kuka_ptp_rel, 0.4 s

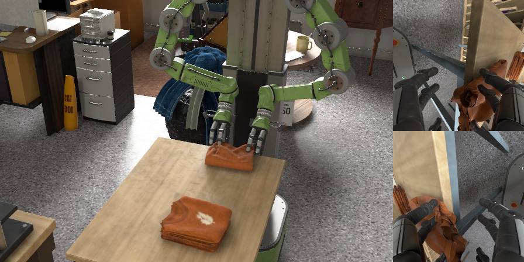R joints -101 -39 10 102 108 98 81, 225 -61 -9, 67 5 -74, -74 4 -67, 78, tips 18 -47 147, 18 47 147, -18 47 147, -18 -47 147. L joints -104 -44 12 101 -12 -98 -34, 225 91 -11, 67 -5 -74, 74 3 67, 77, tips 18 47 147, 18 -47 147, -18 -47 147, -18 47 146. Torso joints 791. Base. Camera 1822 387 1024, -82 -28 -50, -33 94 1

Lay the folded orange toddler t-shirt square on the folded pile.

R: PTP_REL {A1 3.71, A2 -0.88, A3 0.41, A4 1.38, A5 0.49, A6 -2.32, A7 -2.28}
R: GRIP(23.8)
R: SET_thumb({thumb_x 0.0, thumb_y 21.9, thumb_z -3.9})
R: SET_index({index_x 0.0, index_y -32.1, index_z -7.0})
R: SET_middle({middle_x 0.0, middle_y -31.6, middle_z -7.0})
R: SET_ring({ring_x 0.0, ring_y 32.0, ring_z -7.0})
L: PTP_REL {A1 4.18, A2 -1.19, A3 0.32, A4 1.84, A5 -1.90, A6 2.59, A7 -4.71}
L: GRIP(62.3)
L: SET_thumb({thumb_x 0.0, thumb_y -2.9, thumb_z 0.0})
L: SET_index({index_x 0.0, index_y 2.1, index_z 0.0})
L: SET_middle({middle_x 0.0, middle_y 2.4, middle_z 0.0})
L: SET_ring({ring_x 0.0, ring_y -0.7, ring_z 0.0})
